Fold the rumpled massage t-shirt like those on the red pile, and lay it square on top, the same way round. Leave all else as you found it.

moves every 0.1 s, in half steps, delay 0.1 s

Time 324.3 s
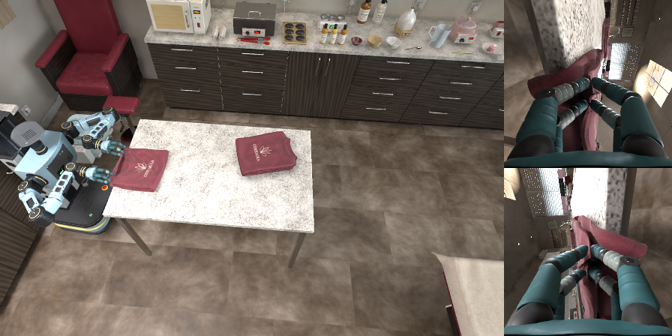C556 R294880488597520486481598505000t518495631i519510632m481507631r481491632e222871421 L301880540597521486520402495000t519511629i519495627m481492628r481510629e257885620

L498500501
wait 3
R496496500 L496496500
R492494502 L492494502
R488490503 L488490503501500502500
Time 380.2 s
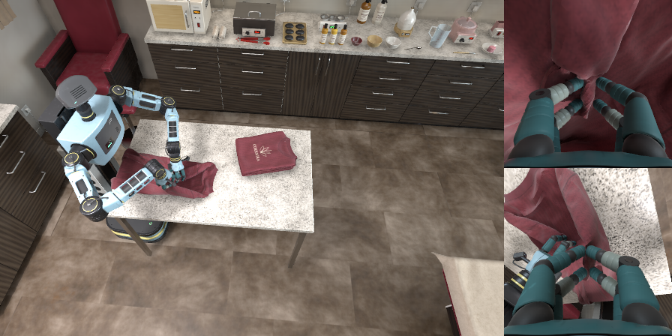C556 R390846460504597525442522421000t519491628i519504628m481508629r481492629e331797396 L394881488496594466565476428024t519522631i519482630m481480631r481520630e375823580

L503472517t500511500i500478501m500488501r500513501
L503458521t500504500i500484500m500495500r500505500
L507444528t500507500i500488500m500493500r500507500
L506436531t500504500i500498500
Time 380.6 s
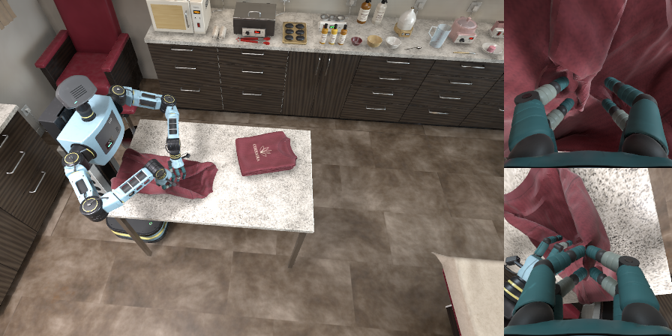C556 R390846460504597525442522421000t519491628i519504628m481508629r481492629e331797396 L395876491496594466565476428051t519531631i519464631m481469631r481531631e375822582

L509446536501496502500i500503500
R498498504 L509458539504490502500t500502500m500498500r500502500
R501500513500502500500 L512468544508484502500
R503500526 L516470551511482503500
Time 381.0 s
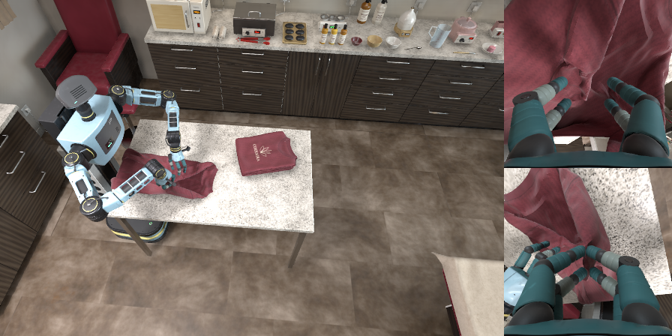C556 R390846460504597525442522421000t519491628i519504628m481508629r481492629e331797396 L397867498497594467568478430054t519535631i519464631m481466631r481534631e376817589

R504500539503504501500 L517466557512480505500m500499500r500501500
R505502548503506501500 L521464564512476505500t500501500i500499500m500499500r500501500
R506504554503508501500 L521462571513474506500
R506506559503508501500 L521460576515474505500m500499500r500502500
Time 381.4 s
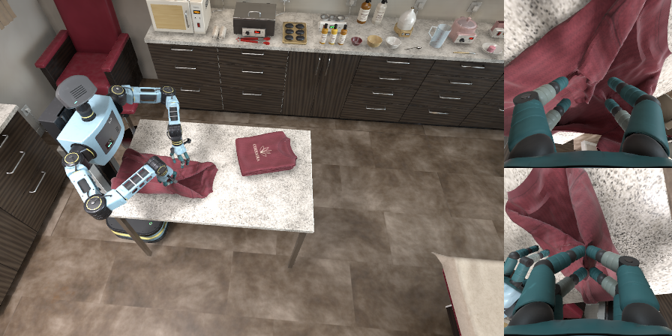C556 R391847466504597525440523423000t519491628i519504628m481508629r481492629e334797399 L400862506499596472576483437054t519535631i519465631m481465631r481535631e375814593

R506510559504508502500 L523460575515474505500m500499500
R506518559504508502500 L523462575515474505500t500501500
R507528556504510502500 L522462570515474505500m500499500
R506536554503510501500 L521460569515474505500i500499500m500499500
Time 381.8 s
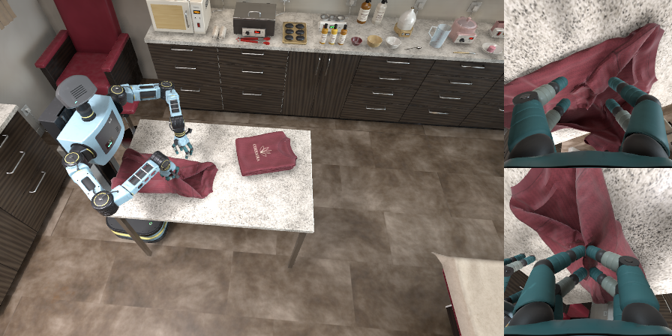C556 R393850477503596527436523427000t519491628i519504628m481508629r481492629e341799405 L404855521499598481586491450056t519536631i519464631m481464631r481536631e373809600

R506544550503510501500 L518462563514476504500
R504552546503510501500 L515466561514478504500m500499500
R502558543503510501500 L511470551512480505500
R501562541504510502500 L512474544509484504500
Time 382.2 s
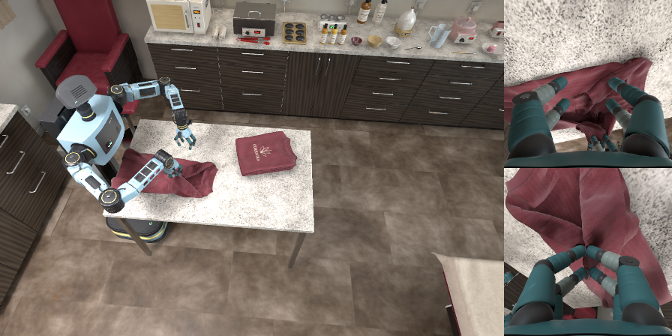C556 R394857484504596528432523430000t519491628i519504628m481508629r481492629e344802408 L407850530499599487592495461057t519536631i519463631m481464631r481536631e372806603

R501560538504510502500 L507484528
R501558534504510502500 L504492514
R500556532503510501500 L500496504503498501500
R499554531503508501500
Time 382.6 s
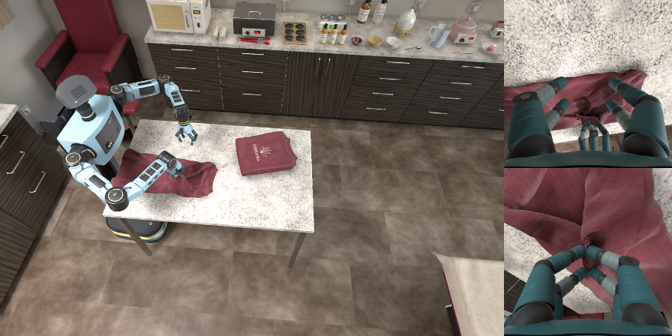C556 R395868491503596529427522435000t519491628i519504628m481508629r481492629e348808414 L408848535498599490594498466057t519536631i519463631m481464631r481536631e372804605

R500552528503508501500
R501548525503506501500
R500542521502506499500e508514518
R501532518502506499500 Le502494499
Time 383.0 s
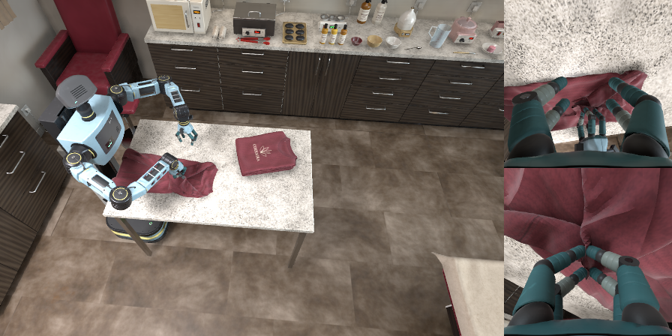C556 R395876496503595530425522438000t519491628i519504628m481508629r481492629e349811417 L408847535498600491594499466057t519536631i519463631m481464631r481536631e372804605

R500520512
hold
hold
hold
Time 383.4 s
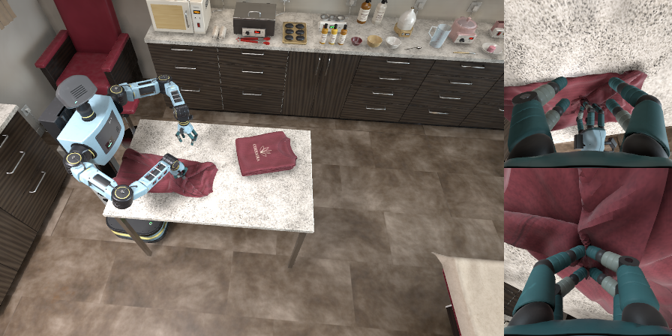C556 R396880498505595531424523440000t519491628i519504628m481508629r481492629e350812419 L408847535498600491594498466057t519536631i519463631m481464631r481536631e372803605

hold
hold
L497500499
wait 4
R502486508
R507474517
R509468523
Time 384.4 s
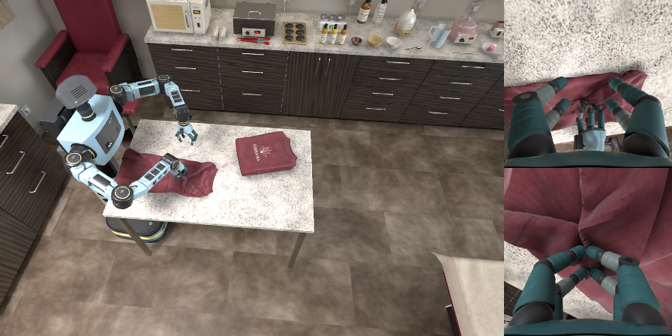C556 R396878499504595531424523440000t519491628i519504628m481508629r481492629e351812420 L408848535498600491594498466057t519536631i519463631m481464631r481536631e372803605

R510470524
R507480524
R506490522
R504500519
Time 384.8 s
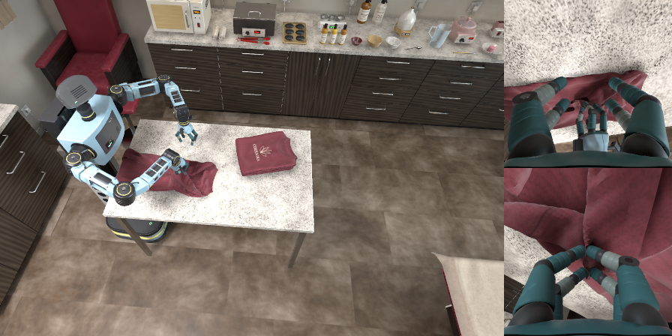C556 R398874503504595531424523440000t519491628i519504628m481508629r481492629e353810423 L408848535498600491594498466057t519536631i519463631m481464631r481536631e372803605

R502508515
R500514507
R497516502
R494518494
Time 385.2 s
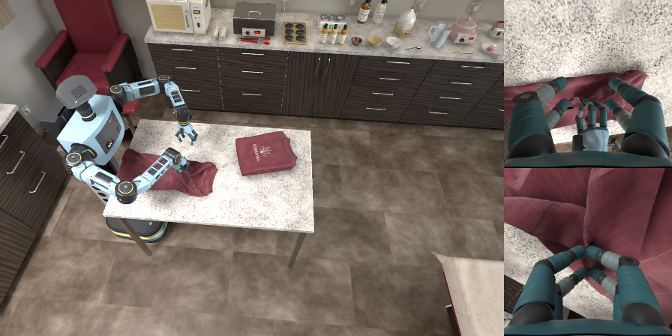C556 R398876505504595531424523440000t519491628i519504628m481508629r481492629e353811425 L408848535498600490594498466057t519536631i519463631m481464631r481536631e372803605

R494518490
R494518485
R495516487m500474484
R493512488t500510496i500484491m500481490r500519490
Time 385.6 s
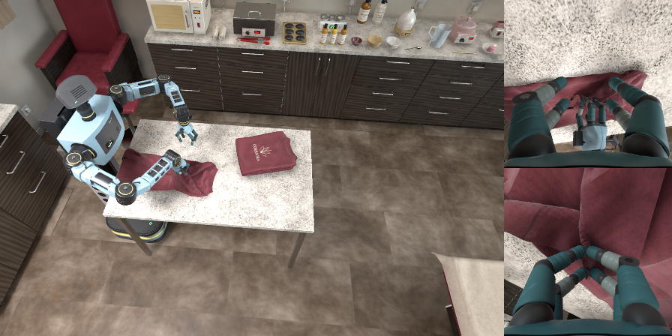C556 R398879503505595531424523440000t519491628i519504628m481508629r481492629e352813424 L408848535498600490594498466057t519536631i519463631m481464631r481536631e372803605

R494508490t500498501i500502500m500498499r500501499
Rt500487503i500517503m500514502r500486502
R494498494t500489503i500516503m500512502r500488503
R495492491t500479502i500529503m500525502r500476502
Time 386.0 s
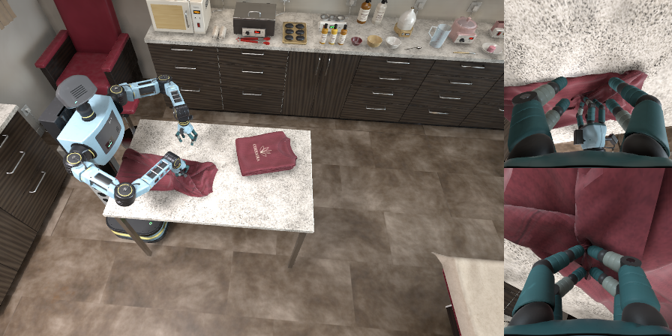C556 R397880501505595531424523440010t519485630i519511629m481513630r481487629e352813423 L408848535498600490594498466057t519536631i519463631m481464631r481536631e372803605

R496482489t500494501i500518502m500509501r500492501
R497470483t500489500i500525500m500513500r500487500
R496454477t500497500i500517499m500504500r500496500
R497440471t500493500i500517498m500507500r500493500
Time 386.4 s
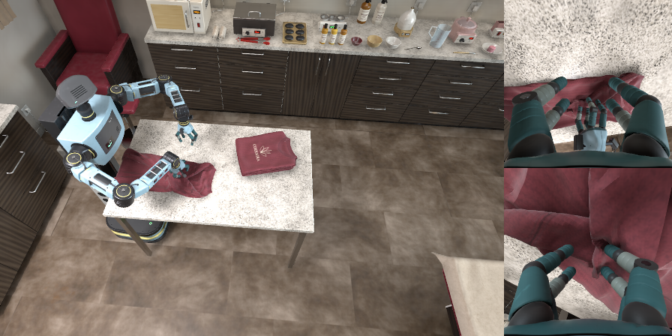C556 R397876499505595531424523440051t519470631i519537631m481530631r481470631e351811420 L408848535498600490594499466057t519536631i519463631m481464631r481536631e372803605

R500436468500502500500i500501500 L498500497
R503448468498508504500i500494501 L502500492502498499500
R507464468496516505500m500502500r500497500 L506502487502496499500
R513476467492524507500 L511504482502494499500
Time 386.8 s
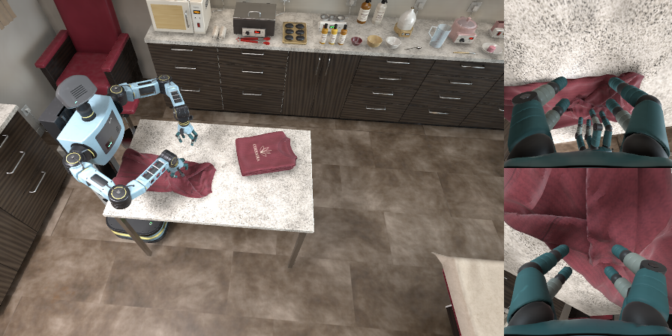C556 R397868494505595530422523442057t519466632i519539631m481534631r481467631e350808416 L409848534498600491594499467057t519536631i519463631m481464631r481536631e372804605

R516478460490530506500t500499500m500501500 L513506479502494499500
R521476456488536507500i500499500m500501500 L513506474503492498500
R521474453485538506500t500498500r500499500 L515506470504492500500
R522472450485542506500m500501500 L517506469504490500500
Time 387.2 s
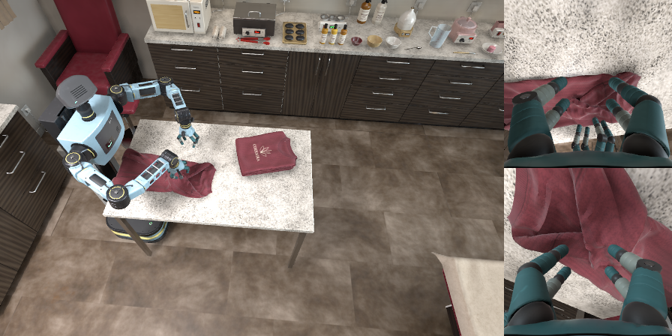C556 R401863487506597523411516458054t519465632i519535631m481534631r481465631e349804415 L411849530499600493596499471057t519536631i519463631m481464631r481536631e375804599

R523472448486542508500i500501500m500502500r500499500 L519506468504490500500
R526472446484544509500 L520508467503490498500
R526472446484544509500r500499500 L520508467503490498500
R527472447484544509500 L521508469503490498500
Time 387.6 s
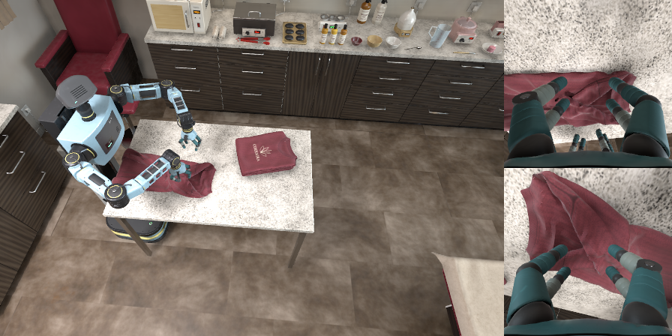C556 R405859477506599513402508481056t519464632i519536631m481536631r481465631e349800414 L415850525499600495597500476057t519536631i519463631m481464631r481536631e378804592

R525474451485542506500t500499500m500501500r500499500 L520506470504490500500
R522476455485540506500r500499500 L519506473504490500500
R520478458487536505500 L517506474503492498500
R516480463488532507500 L513506479503494498500
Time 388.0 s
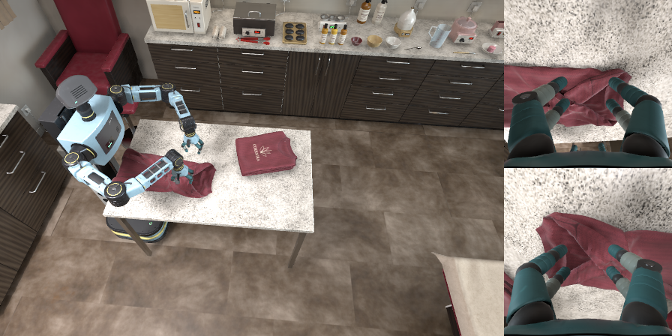C556 R409855469504600504400503504057t519463632i519536631m481536631r481464631e350797415 L419852520499600498598501482057t519536631i519463631m481464631r481536631e380804586

R512482470490526506500 L511504482502494499500
R507488480493518504500 L505502488502496499500
R503492489
L499500498
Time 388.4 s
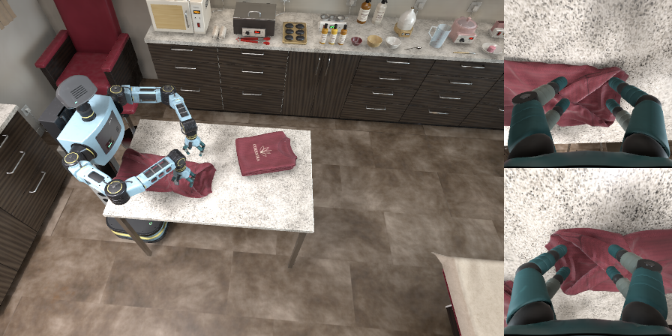C556 R411853465501600499401501516057t519463632i519536631m481536631r481464631e351796417 L420853518499600499599501484057t519536631i519463631m481464631r481536631e380804582

hold
hold
hold
B497500500
B490500500
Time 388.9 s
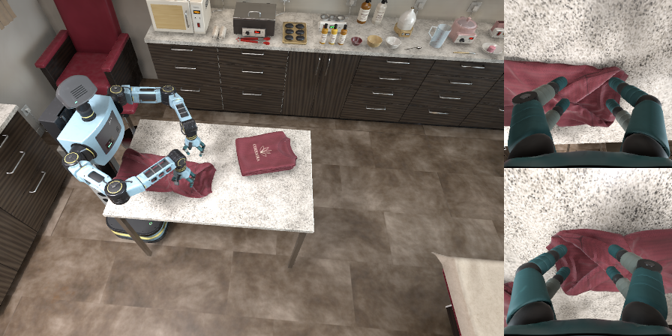C556 R411853464501600499401501516057t519463632i519536631m481536631r481464631e351796417 L420853518499600499599500484057t519536631i519463631m481464631r481536631e380804582

B479500500
B468500500
B457500500
B449500500
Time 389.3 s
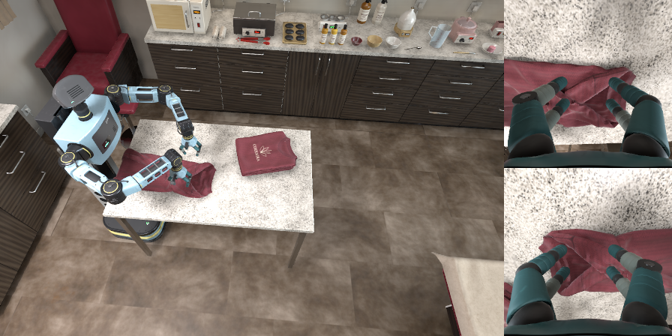C556 R401853466501600499401501516057t519463632i519536631m481536631r481464631e338795418 L410853519499600499599501484057t519536631i519463631m481464631r481536631e367804585

B442500500
B438500500
B435500500
B433499499
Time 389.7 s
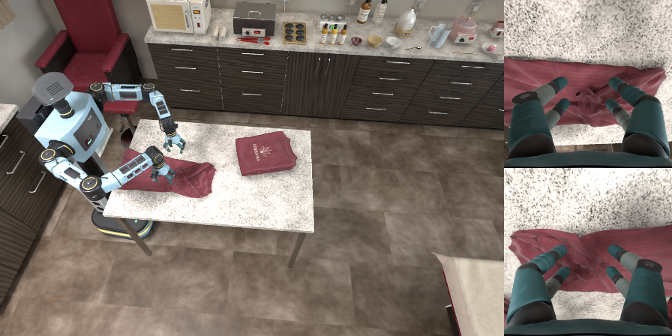C556 R379853470501600499401501516057t519463632i519536631m481536631r481464631e319796422 L388853523499600499599500484057t519536631i519463631m481464631r481536631e348804588

B434499499
B437500500
B443500500
R501502502 B449500500
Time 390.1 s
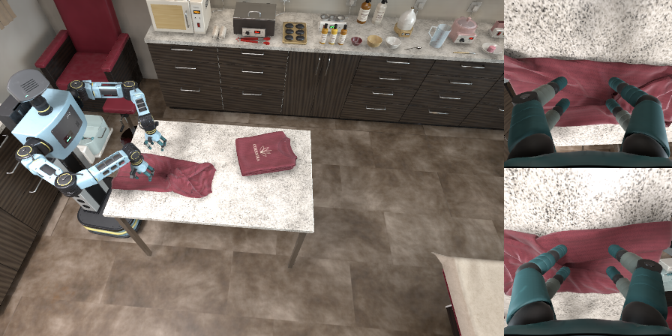C556 R351852474501600499401501516057t519463632i519536631m481537631r481464631e291796427 L360852528500600499599500484057t519536631i519463631m481464631r481536631e321804592

B458500500
B467500500
B478500500
B489500500
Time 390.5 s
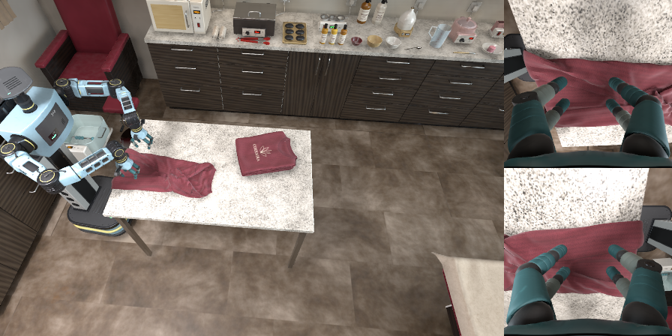C556 R332853478501600499401501516057t519463632i519536631m481537631r481464631e273796430 L342852531500600499599500484057t519536631i519463631m481464631r481536631e302804595

hold
hold
hold
hold
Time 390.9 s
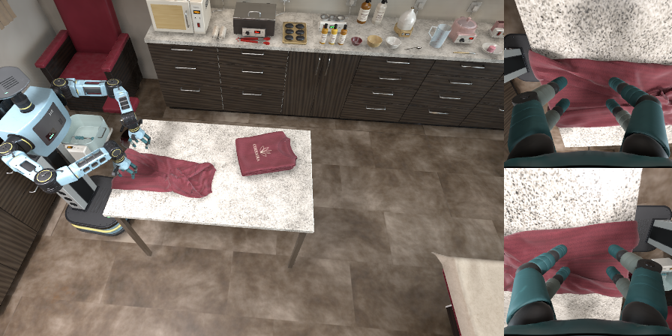C556 R331853478501600499401501516057t519463632i519536631m481537631r481464631e270796430 L340853531499600499599501484057t519536631i519463631m481464631r481536631e299804596

hold
hold
hold
R497504502500492500500 L494504501500508500500
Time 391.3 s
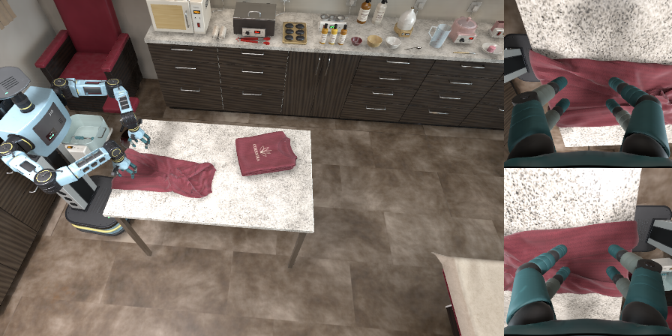C556 R330853478501600499401501516057t519463632i519536631m481537631r481464631e270796430 L339852531500600499599500484057t519536631i519463631m481464631r481536631e299804596

R490506503500486500500 L487506501500514500500
R482508506500478500500 L482508501500522500500
R479508508500474500500t500501500i500498500m500498500r500502500 L479508500500526500500i500501500
R480512509500472500500i500500499m500499500r500501500 L478510501501528502500
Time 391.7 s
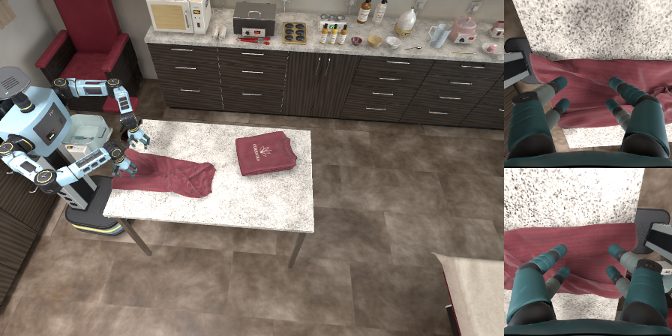C556 R329854479501600499400501510057t519463632i519536631m481537631r481464631e269796430 L338853531499600499597500478057t519536631i519463631m481464631r481536631e299804597

R480516509500468500500i500499500 L475514501501532502500t500499500m500501500
R477516511498466501500 L473516502501534502500
R475516512498464501500t500501500i500498500m500498500r500502500 L472516500501536502500i500502500m500502500r500498500
R473516513498462501500i500499500m500499500r500501500 L470516501501538502500i500501500m500501500r500499500
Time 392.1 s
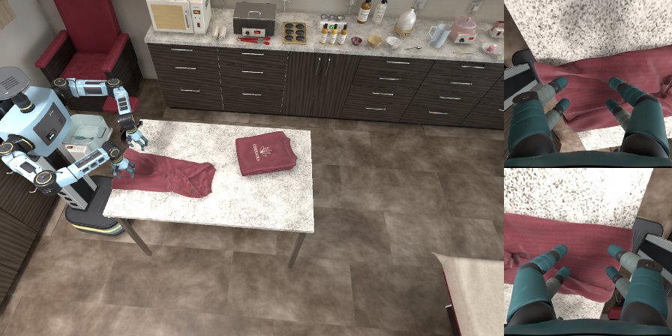C556 R326856480501600499400501492055t519464632i519535631m481536631r481464631e269797429 L334856531499600500592501461056t519536631i519464631m481464631r481536631e299805598

R472518512500460500500i500499500 L469516499500540500500t500499500i500501500m500502500r500498500
R472518512500458500500t500501500m500499500 L469518499500542500500m500501500r500499500
R470518513501458502500i500499500r500501500 L469518499503544501500i500502500m500502500r500498500
R469518514499456503500t500504499i500493499m500493499r500507499 L469520499503544501500i500501500m500501500r500499500
